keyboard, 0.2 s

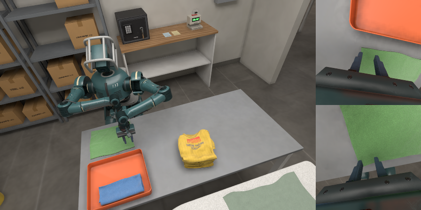R -347 944 875, 2 100 -2, -97 1 -25, 34. L -277 944 701, 1 100 -8, -97 -1 -26, 34. Base. Camera 1818, -6 68 73, 100 9 0

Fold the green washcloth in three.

R> d14 f5 w19 i1 L> d4 f5 w11 i1
